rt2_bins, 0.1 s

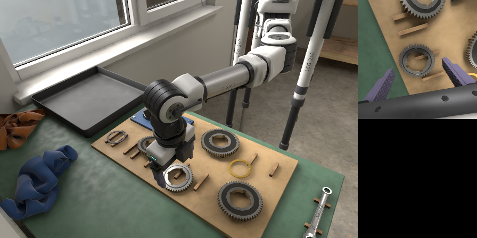R 898 -27 68, -14 -3 -99, -98 15 14, 95. Camera 1232 205 545, -66 -43 -62, -53 85 -3

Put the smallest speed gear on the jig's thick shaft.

0 128 128 125 128 128 128 34
